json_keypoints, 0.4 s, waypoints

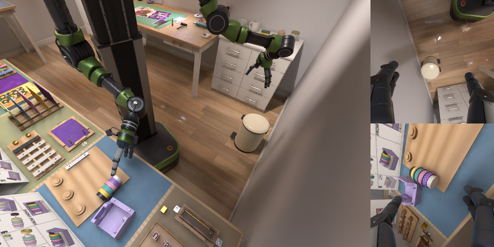R 467 -276 108, 27 -48 -83, -62 57 -54, 122, tips 0 -70 145, 12 69 147, -12 69 147. L 443 594 168, 0 0 -100, -100 0 0, 126, tips 0 75 145, 12 -74 147, -12 -74 147. Base. Camera 882 -278 761, -51 40 -76, 59 81 3
{"right": {"points": [434.9, -217.5, 208.2, 511.4, -316.3, 146.3, 423.3, -235.1, 70.4], "thumb": [0.0, -70.0, 145.3], "index": [11.5, 69.0, 146.6], "middle": [-11.5, 68.7, 146.5]}, "left": {"points": [442.8, 594.1, 288.4, 369.6, 593.8, 168.6, 515.7, 593.8, 168.3], "thumb": [0.0, 75.2, 145.4], "index": [11.5, -74.1, 146.5], "middle": [-11.5, -74.1, 146.5]}, "base": [0.0, 0.0, 0.000]}

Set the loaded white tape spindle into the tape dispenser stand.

{"right": {"points": [426.1, -248.5, 223.8, 489.9, -344.6, 145.6, 446.3, -222.5, 88.4], "thumb": [0.0, -70.5, 145.1], "index": [11.5, 68.7, 146.2], "middle": [-11.5, 68.5, 146.8]}, "left": {"points": [442.7, 593.9, 288.4, 369.5, 593.8, 168.5, 515.6, 593.8, 168.4]}, "base": [0.1, 0.0, 0.000]}
